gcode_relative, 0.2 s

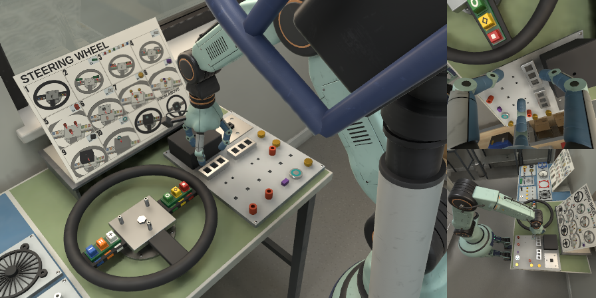R 484 -33 116, 1 2 -100, 51 -86 -1, 68, tips 0 -42 147, 36 21 147, -36 20 147. Base. Camera -85 494 823, 51 -53 -68, -75 -66 -5

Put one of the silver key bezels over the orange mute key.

G91 G1 X-2.2 Y-37.3 Z1.2 A-0.2 B0.4 C-3.1 S67.8
